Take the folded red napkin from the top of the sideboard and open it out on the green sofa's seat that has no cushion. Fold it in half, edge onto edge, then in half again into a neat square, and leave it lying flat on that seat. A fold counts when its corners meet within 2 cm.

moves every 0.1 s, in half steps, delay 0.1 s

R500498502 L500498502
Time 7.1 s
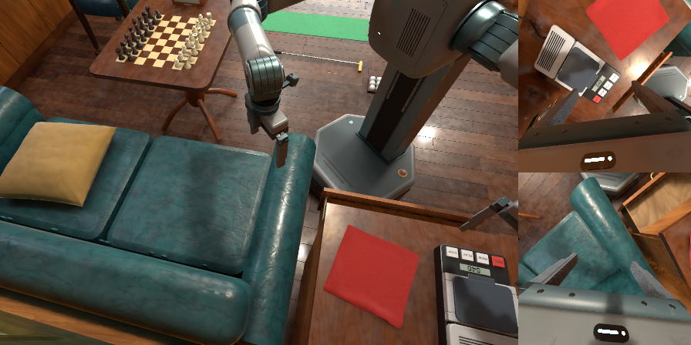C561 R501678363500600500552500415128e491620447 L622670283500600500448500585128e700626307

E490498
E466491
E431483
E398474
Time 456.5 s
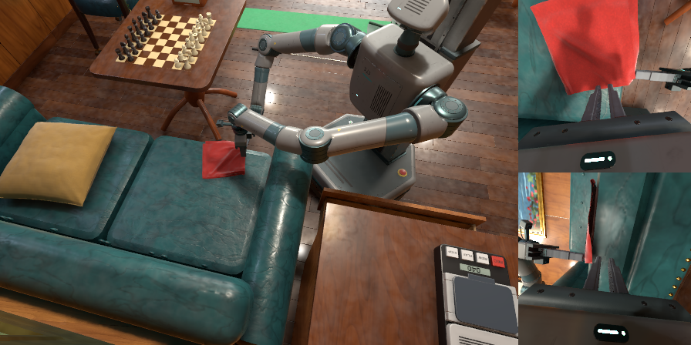C561 R470805452476492403498600492017e507741561 L474786430499600500501500600000e541701379

R498490483503500500500 L514514501
R499492486 L509518502
R499492489 L504518501
R499494492 L503514500
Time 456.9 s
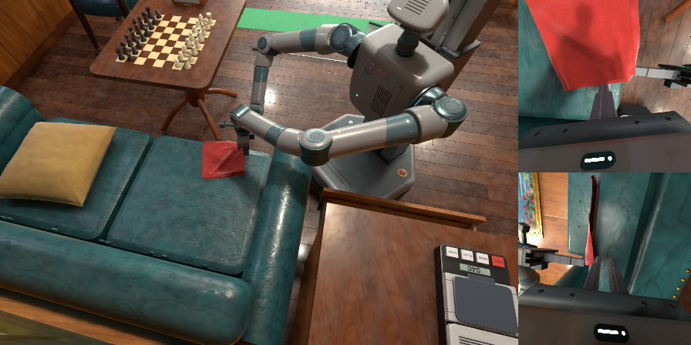C561 R469804449476493403498600493017e506740561 L476789430500600500501500600000e541702379

L503510500
R500496497
hold
hold
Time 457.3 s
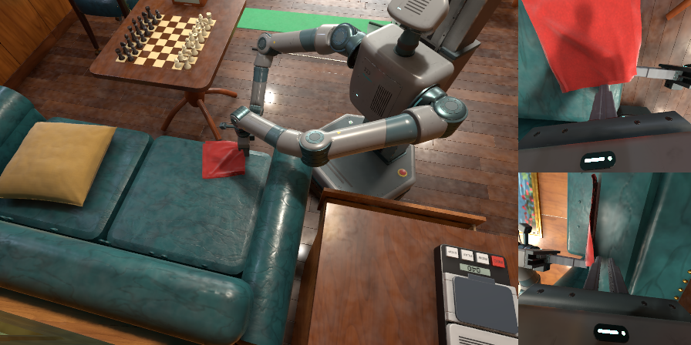C561 R469803448476493403498600493017e506740561 L476791430500600500501500600000e541703379

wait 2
L501500498
L501504498
L501508498
hold
L502504501
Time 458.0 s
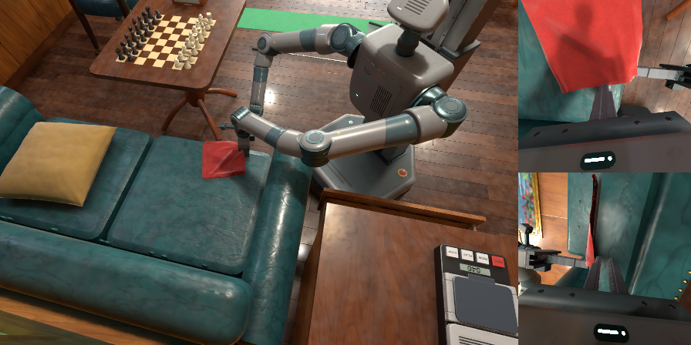C561 R469803448476493403498600493017e506740561 L476792430500600500501500600000e541704379

L502502501
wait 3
R501498498
R501498496
R499498492
R499498492
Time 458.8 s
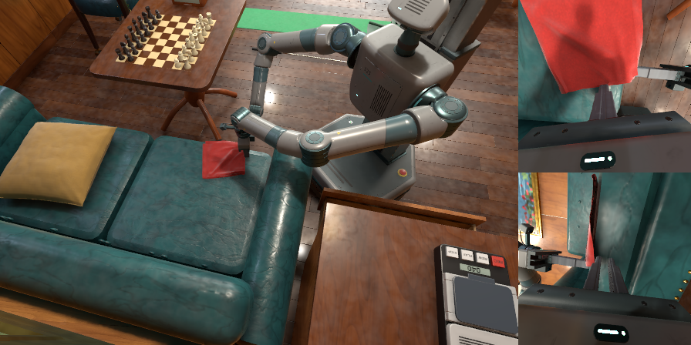C561 R469803448476493403498600493017e506740561 L476792430500600500501500600000e541704379

R499498492
R499498494
hold
hold
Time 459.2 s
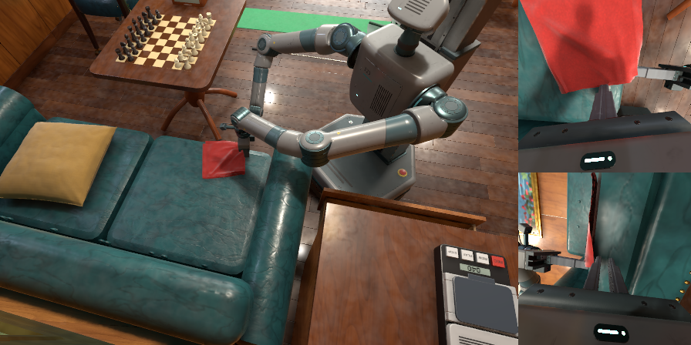C561 R468803447476493403498600493017e506741560 L476792430500600500501500600000e541704379

hold
R503494500
R502490501
R502484504
R504480508
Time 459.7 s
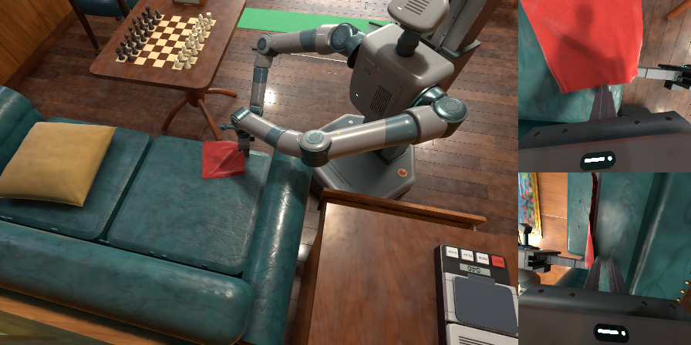C561 R469802447476493403498600493017e506740561 L476792430500600500501500600000e541704379

R504478511
R504478514
R505478512
R505478512
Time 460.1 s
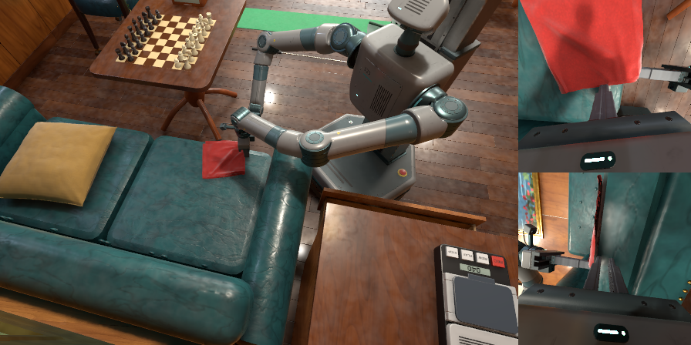C561 R469799449476493403498600493017e506737563 L476792430500600500501500600000e541704379

R504476511
R504476508
R503474505
R502474504
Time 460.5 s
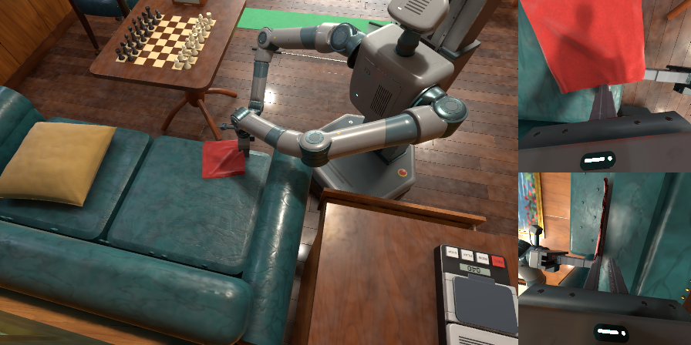C561 R469796450476493403498600494017e507735566 L476792430500600500501500600000e541704379

R502476501
R500482500
R501488498
hold
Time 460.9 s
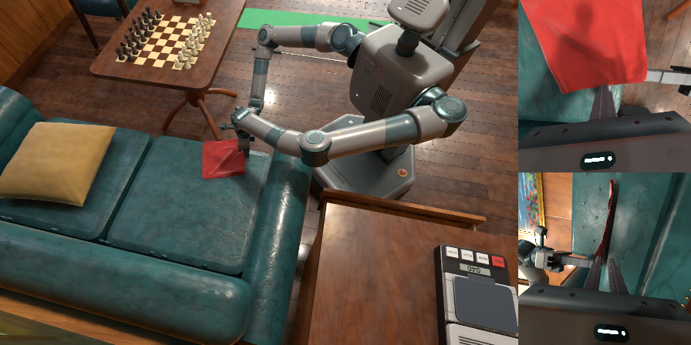C561 R469793451476493403498600494017e507733567 L476792430500600500501500600000e541704379

hold
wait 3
R500498497
R499498492
R497498487
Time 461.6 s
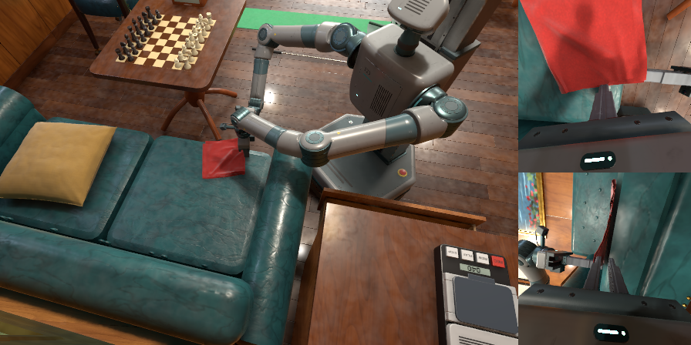C561 R469793450476493403498600493017e507733567 L476792430500600500501500600000e541704379

R497498485
R497498485
R499498486
R499498486
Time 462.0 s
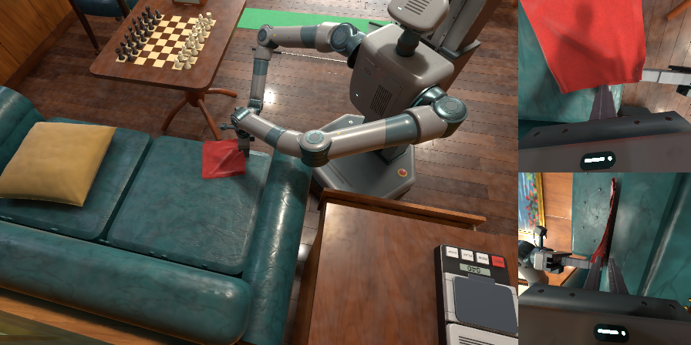C561 R469793448476493403498600493017e506734566 L476792430500600500501500600000e541704379

hold
hold
hold
hold
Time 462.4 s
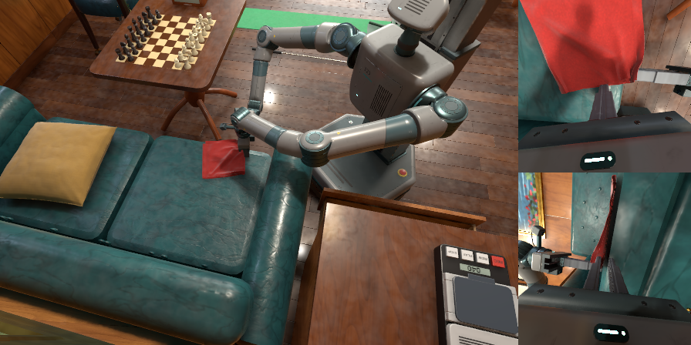C561 R469793447476493403498600493017e506734565 L476792430500600500501500600000e541704379

R501496498500500500495
R501494498500500500490
R500492500
R502492501500500500495
R502492501
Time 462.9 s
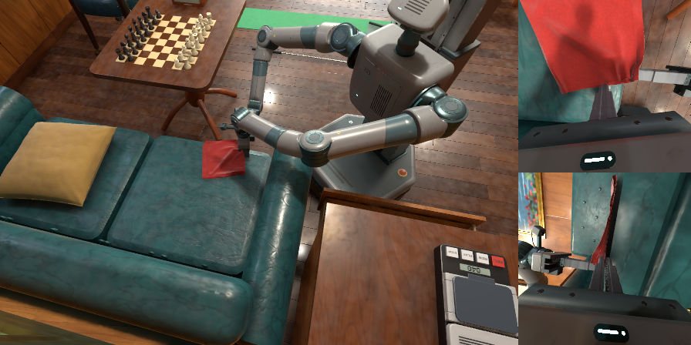C561 R468792447476493403498600493002e506734565 L476792430500600500501500600000e541704379

hold
hold
hold
hold
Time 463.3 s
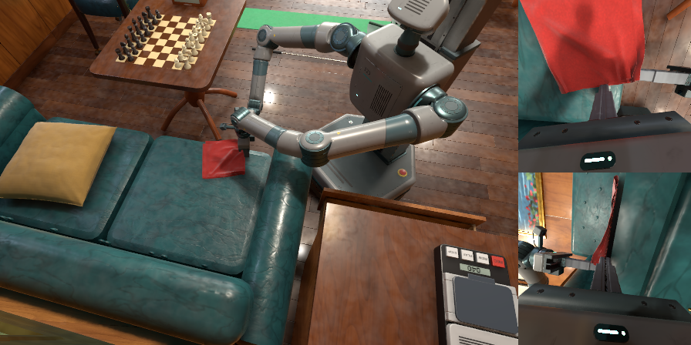C561 R469792447476493403498600493002e506733565 L476792430500600500501500600000e541704379

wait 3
R503498503
R505498504
R508498506
R508500506
R508500509
R506500508
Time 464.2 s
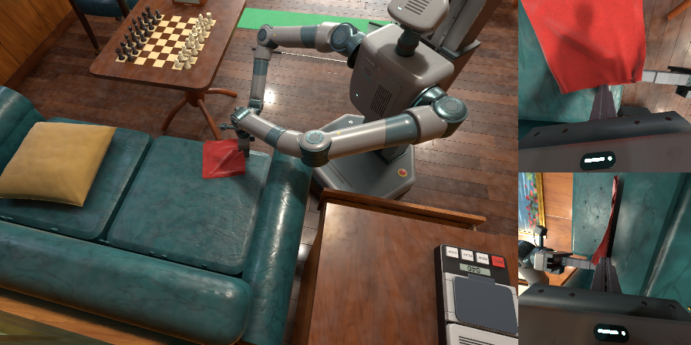C561 R469792448476493403498600493002e507733566 L476792430500600500501500600000e541704379

R506500508
R508498506e496496499
R506498505
hold
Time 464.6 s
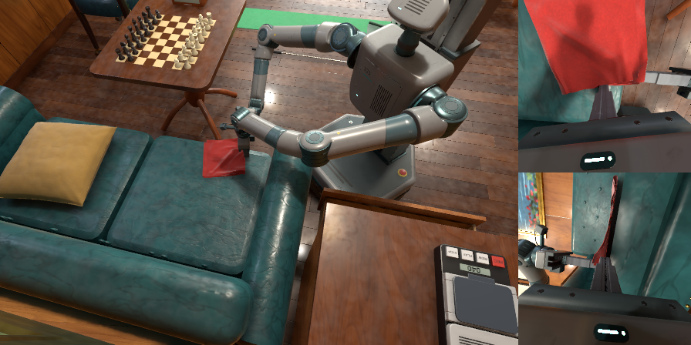C561 R470792449476493403498600493002e506732567 L476792430500600500501500600000e541704379

hold
hold
R502500501500500500510
R502500501500500500514
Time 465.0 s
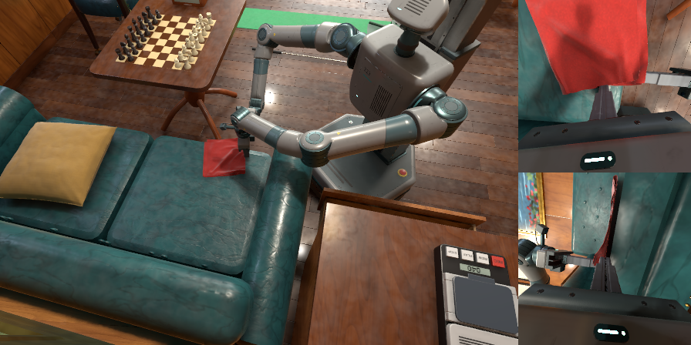C561 R471792449476493403498600493004e506732567 L476792430500600500501500600000e541705379

R502502501
hold
hold
hold
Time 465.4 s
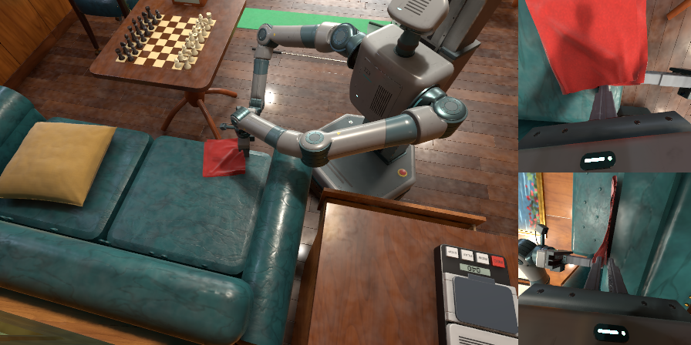C561 R471792449476493403498600493016e506732567 L476792430500600500501500600000e541705379

hold
R503498503
R503498505
R505498509
R505500512
R505500512
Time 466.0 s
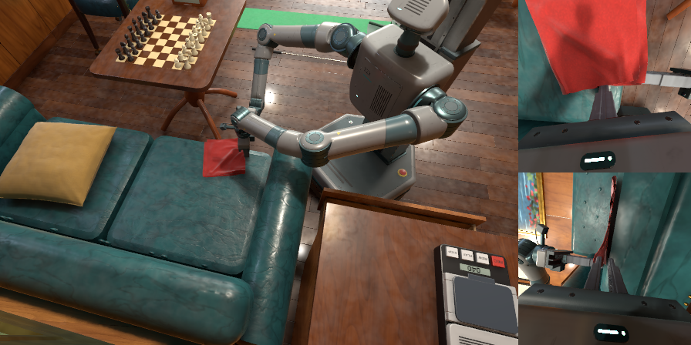C561 R471792450476493403498600493016e507732567 L476792430500600500501500600000e541705379

R505504512
R505506512
R507510514
R507514514
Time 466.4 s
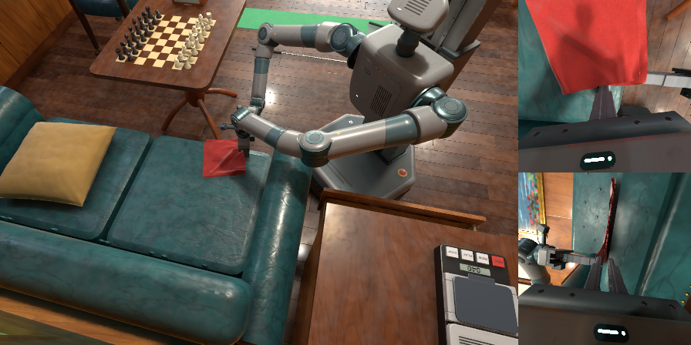C561 R472793452476493403498600493016e507732568 L476792430500600500501500600000e541705379

R509516515
R509518518
R512520520
R512528523499500502500
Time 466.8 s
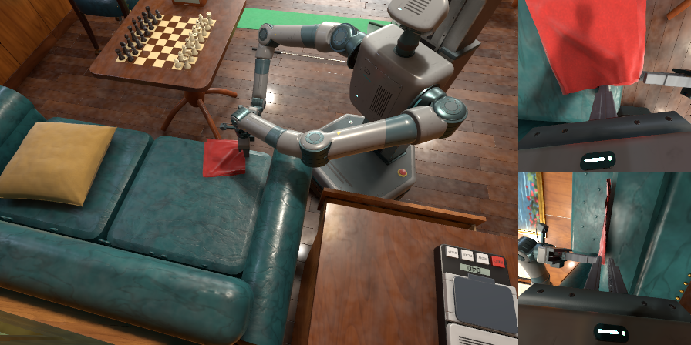C561 R473796455476493403498600493016e508733568 L476792430500600500501500600000e541705379

R512536520
R511548515496500502500
R509556508496500502500
R509554505496500502500
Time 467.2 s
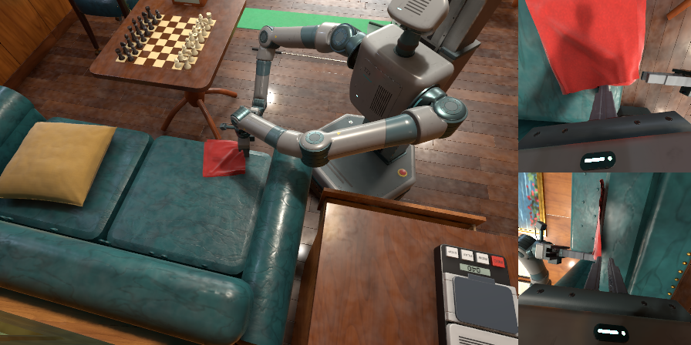C561 R474802458476492403498600492016e509738566 L476792430500600500501500600000e541705379

R506544502496500502500
R506528502
hold
hold
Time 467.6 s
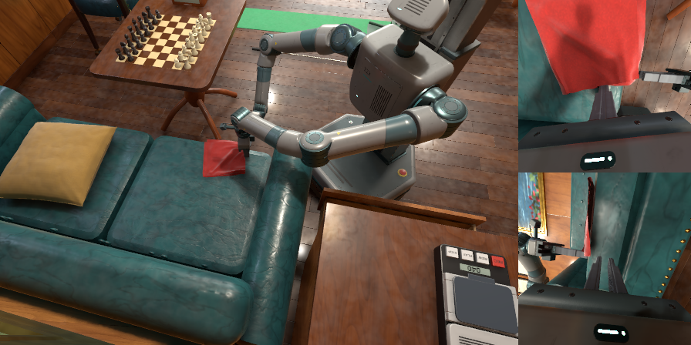C561 R475810459476489403497599490016e509743563 L476792430500600500501500600000e541705379

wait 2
L503496500
L503488500500500500510
L501478498500500500507
L498468499500500500535
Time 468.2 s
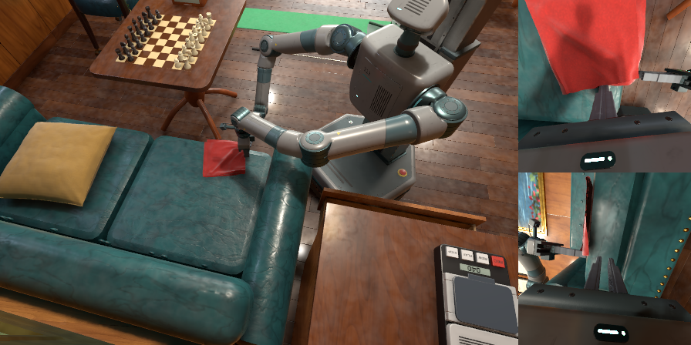C561 R475810459476489403497599490016e509743563 L476791430500600500501500600008e541704379

L491470495
L484476492500502503540e498486509
L478484489500502503540
L473488486501502506540
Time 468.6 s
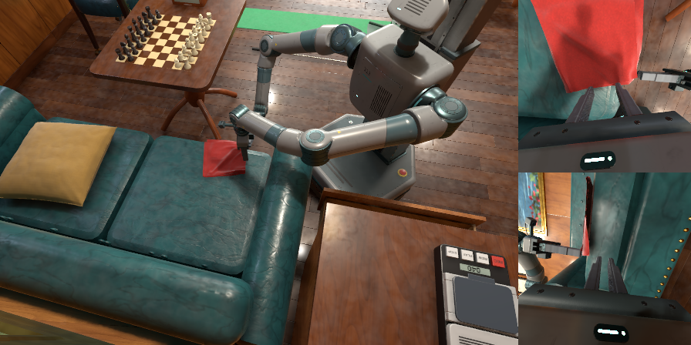C561 R475810459476489403497599490016e509743562 L473787429499600500502500600078e541701379

L472494487501502506534
L475498487501502506516
L482506490
L489514494
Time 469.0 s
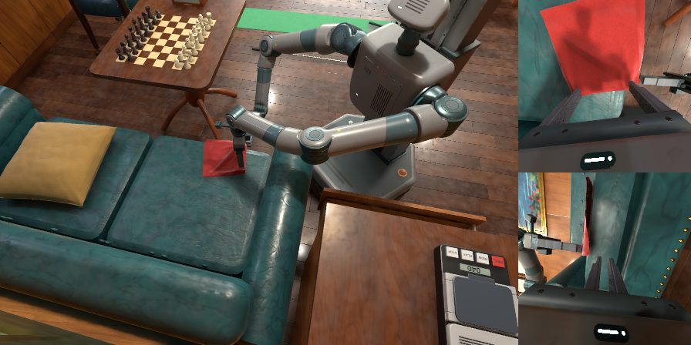C561 R475810459476489403497599490016e509743562 L469786428497600500503500600115e540702380

L497520497
L500518500
hold
L501504498
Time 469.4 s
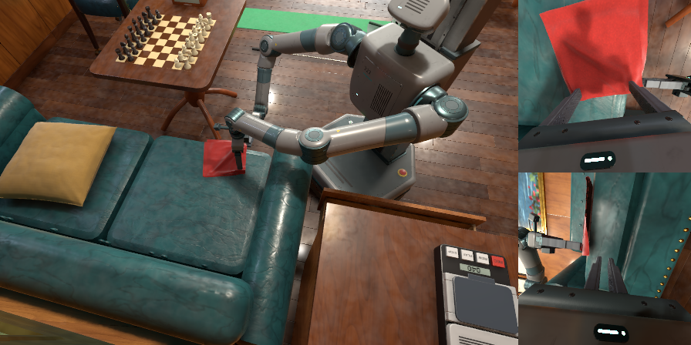C561 R475810459476489403497599490016e509743562 L468790427496600500503500600115e540704381

hold
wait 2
L502500501
L502502501
L502506501
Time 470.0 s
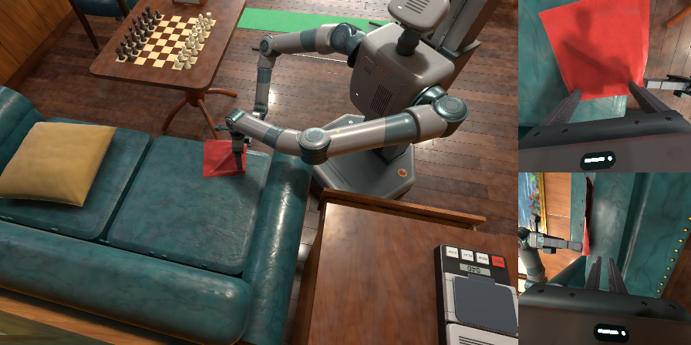C561 R475810459476489403497599490016e509743562 L468790427496600500503500600115e540704381

L503510500
L503510500
L503508500
hold
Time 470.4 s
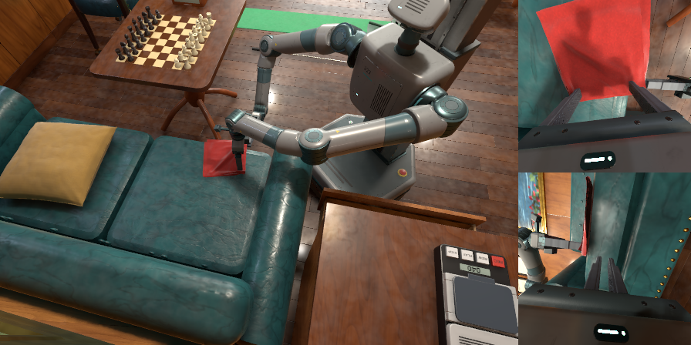C561 R475810459476489403497599490016e509743562 L468791427496600500503500600115e540705381

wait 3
L501506496
L500506490500502500500
L500506484
L498506477500502500500
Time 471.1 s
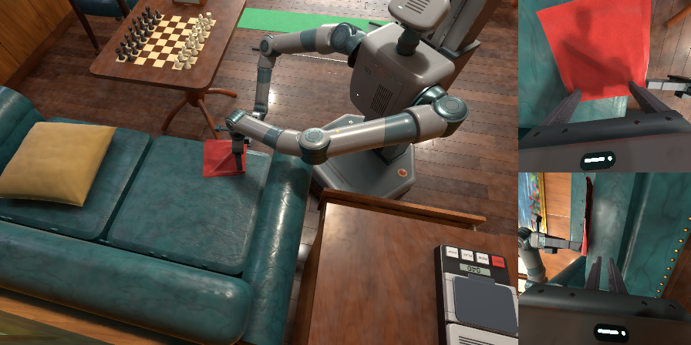C561 R475810459476489403497599490016e509743562 L468791427496600500503500600115e540705381

L498506475500502500500
L497506472500504500500
L499506470
L499506470
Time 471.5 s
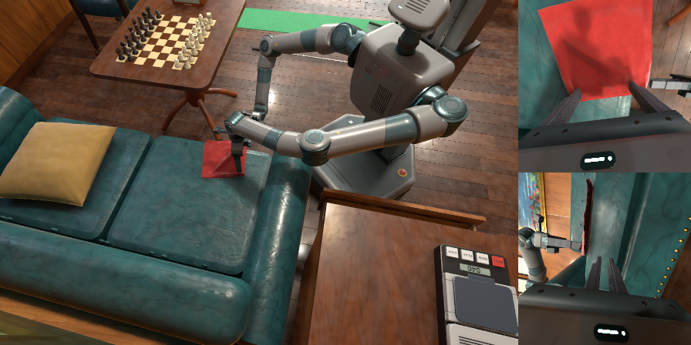C561 R475810459476489403497599490016e509743562 L468791424497600500505500600115e541705380

L498506475499502502500
L498506480
L499506486500502500500
hold
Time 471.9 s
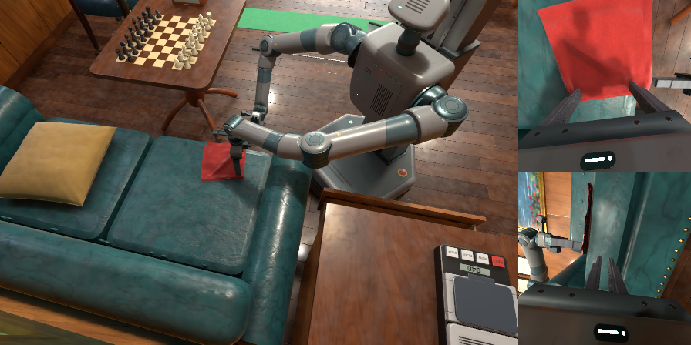C561 R475810459476489403497599490016e509743562 L467791420496600500506500600115e541706378

hold
hold
hold
R503480500506500499503 L502506491
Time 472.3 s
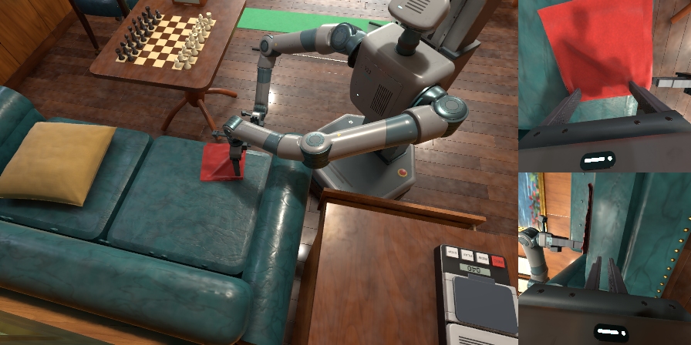C561 R475810459476489403497599490017e509743562 L467791420497600500506500600115e541706378

R504460498513500497507 L500506487499502502500
R508430499521500494500 L498506477499504502500
R513408497529500493500 L496506471499506502500
R512404495535500492500 L495506468500506500500
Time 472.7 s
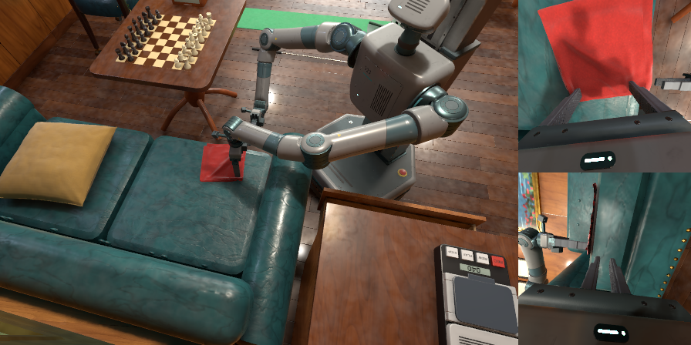C561 R476800458475501403500600501023e509733569 L466791417497600500508500600115e541706377

R510412490539498491500 L494506469500506500500
R506430484543498489500 L496506473500506500500
R502448481546498488500 L496506476499506502500
R501462483539500491500 L498506480
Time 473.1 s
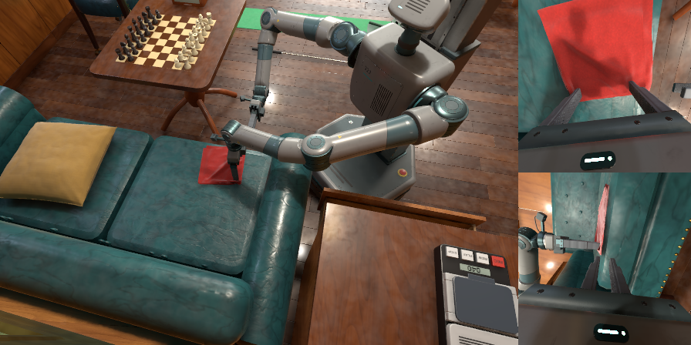C561 R477789456476525406506597524023e512716579 L465791413497600500512500599115e542706376

R499472486532500493500 L500506484
R499478489526500493500 L500506487500502500500
R498482490525500495500 L500506487
R505482488519498495500 L499506489500502500500e502500501
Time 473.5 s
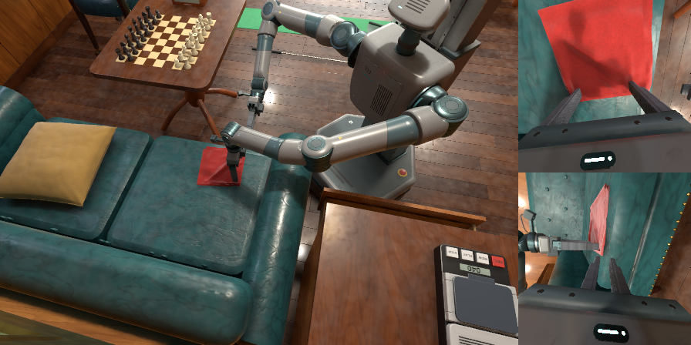C561 R476786454477540411509592539023e513711581 L465791412497600500513500599115e542706375

R509484486514496496500 L500506490
R510488485508496496500e483486489
R505490488507498498500e477476484
R499492494507502498500e474468481 L501506496
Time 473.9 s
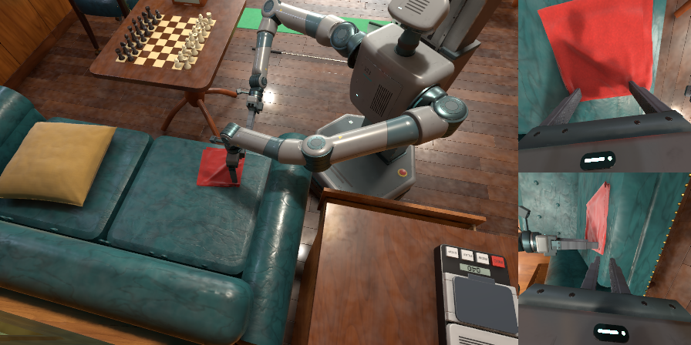C561 R477784453479545413510589544023e512710581 L465791411497600500513500599115e542706375

R497494497508502499500e474464481 L502506494
R497496497508502499500
R498496496508500499500 L502506494
R498494496507500498500
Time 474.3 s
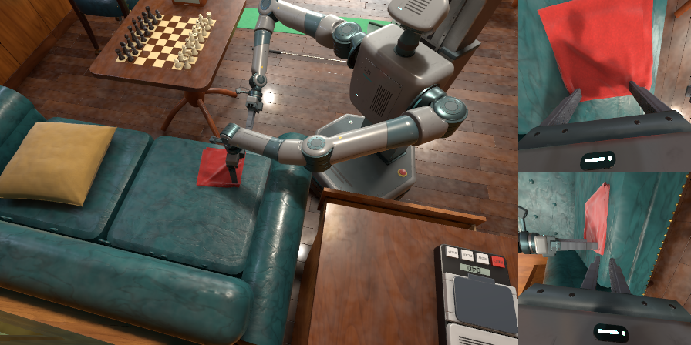C561 R476784452479548415511588547023e508704578 L465791411497600500513500599115e542706374

R498494499507500498500 L502506494499502502500
R498494499507500498500
R500494497507500498500 L502506494
R499494494507500498500 L501506493
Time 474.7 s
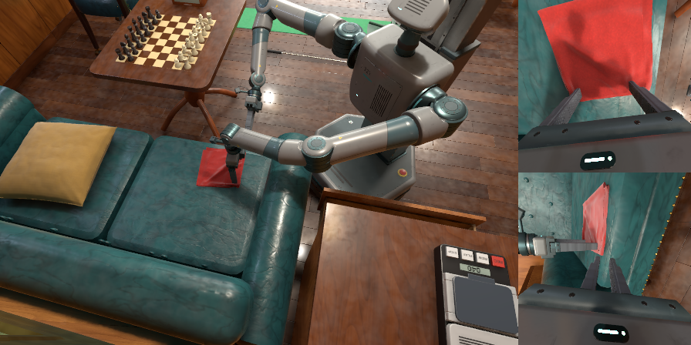C561 R476783452480552417513586550023e506699576 L464791410496600500514500599115e542705374

R498494496507500498500e483476483
R497494497508500499500e483476486
R494494498508500499500 L502506494
R489494494511502499500e479470475 L501506493500502500500
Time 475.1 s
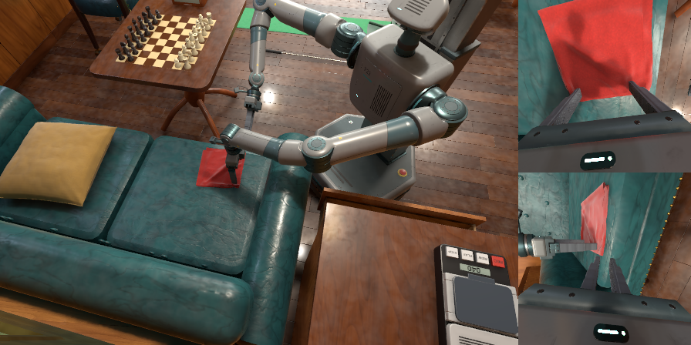C561 R475783452480555419513584553023e503695573 L464791410496600500514500599115e542706374

R486496491515502497500e474468468 L500506490
R483496489518502497500e473464467 L500506490
R482496490518500497500e475472467 L500506490
R483496489518500497500e477478468
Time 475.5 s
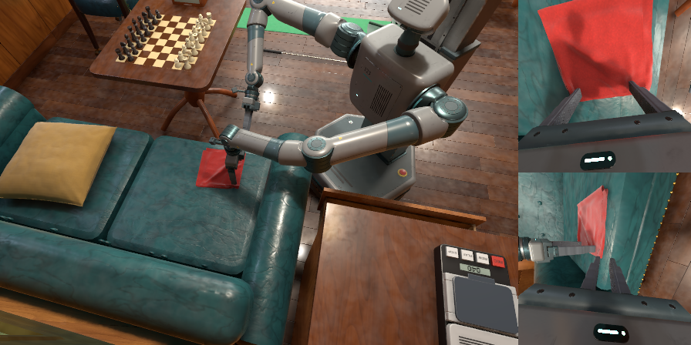C561 R473782450480561424515579560023e500690569 L464791409497600500515500599115e542706374

R480496486522498495500e470464457 L499506489500502500500
R476496482528500492500e461452440 L500506487
R467494478533500491500e452438417 L500506484500504500500
R459496474539500491500e447430397 L500506482
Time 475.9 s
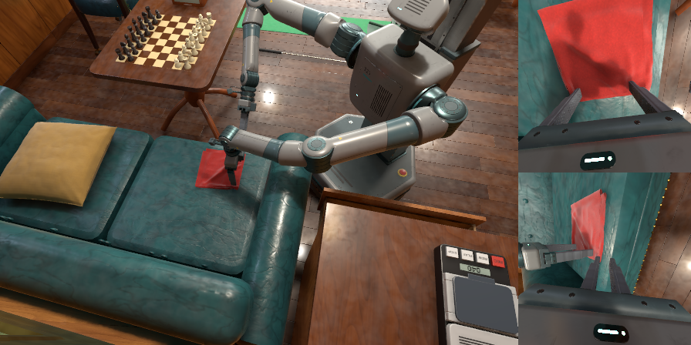C561 R468782447483573434518568571023e495684561 L464791407497600500516500599115e542706374

R452496471543500489500e446426383 L498506480499504502500
R441498467537498489500e452444388 L497506479499504502500
R431498464530498489500e460480407 L497506479499504502500
R422502462522498489500e464524427 L497506479500504500500
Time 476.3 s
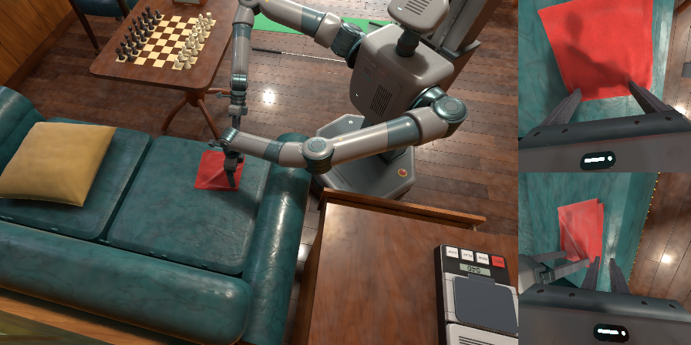C561 R458782442488586450520551583023e487675544 L463791405497600500518500598115e542706373

R419504460516496490500e469550443 L498506480500504500500
R417506460513496490500e469568443 L498506480500504500500
R418508461510496490500e471564440 L498506480499504502500
R429506467509498492500e476556444 L498506483499504502500
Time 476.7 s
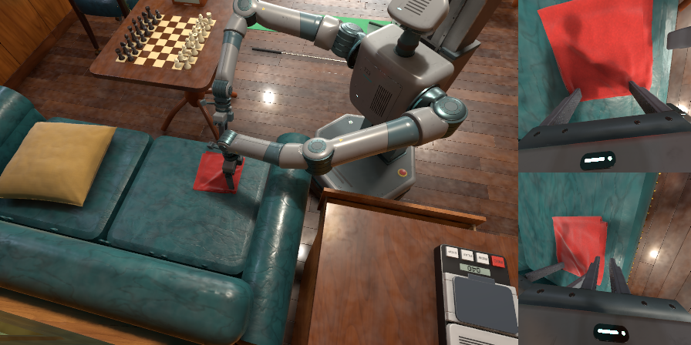C561 R446783437494590456521544587023e482683535 L462791402497600501520500598115e542706372

R444504474508498494500 L499506486
R464502484 L500506490500502500500
hold
R495498496
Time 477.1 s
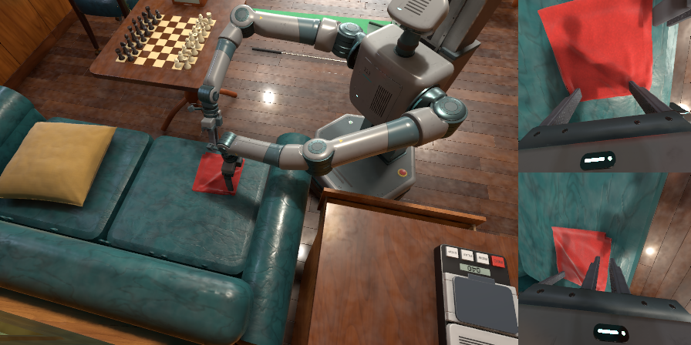C561 R439784434497591459521540589023e480688529 L462791401497600501522500598115e543706372

hold
hold
hold
R500502497 L503500497
R498504493 L503494497
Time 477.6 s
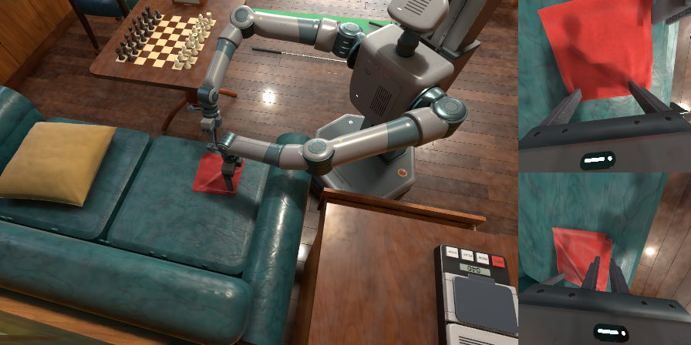C561 R438784433497591459521541589023e480688528 L462791401497600501522500598115e543706372

R497508487 L503484497
R497510482 L503474500500500500490
R498510480 L505468509500500500490
R498510483 L506472521500500500490
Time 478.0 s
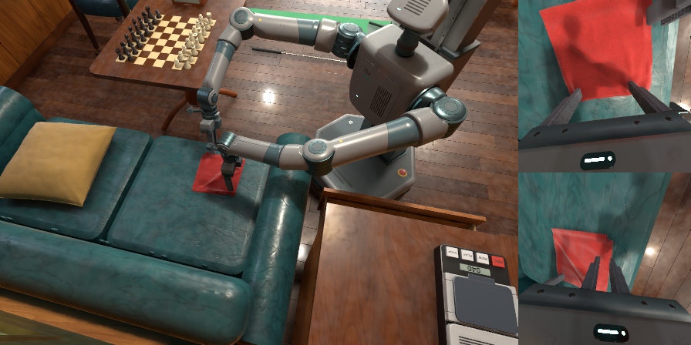C561 R438785432497591459522540589023e479689526 L462789400497600501522500598105e543705371

R499510486 L508480535500500500460
R499508492 L507486545499500502460
R501506493 L508490553500500500460
R501506493 L510494554502500501460
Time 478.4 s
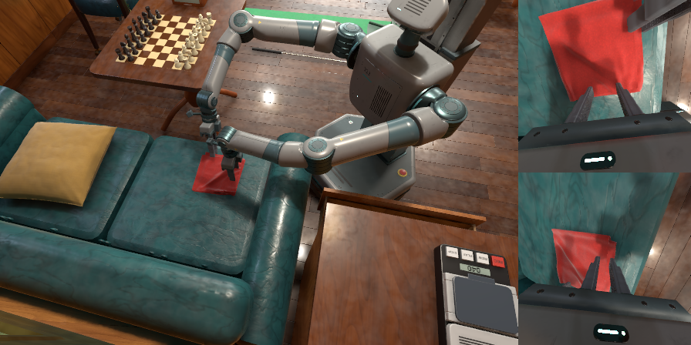C561 R437787429497591459522540589023e478690524 L462786406497600500522501598040e542703373

R501506493 L509498549502500501474e494496526
R499506494 L510502542e495500522
R501506496 L508504535
R501506498 L508508528
